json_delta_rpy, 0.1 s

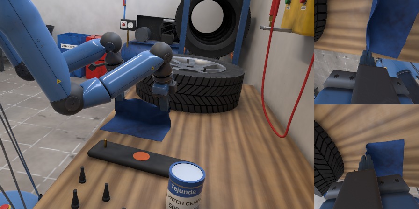R 600 -228 95, 33 17 -93, -77 -52 -36, 3. L 495 -76 97, 27 10 -96, -79 -54 -28, 3. Camera -23 -949 454, 59 73 -35, 79 -60 9

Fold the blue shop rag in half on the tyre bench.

{"right": {"position": {"x": -11.1, "y": -7.6, "z": -5.3}, "rotation": {"roll": 1.2, "pitch": -1.8, "yaw": 0.0}, "grip": 0.05}, "left": {"position": {"x": -11.3, "y": -7.2, "z": -5.4}, "rotation": {"roll": 0.8, "pitch": -1.3, "yaw": 0.0}, "grip": 0.05}}
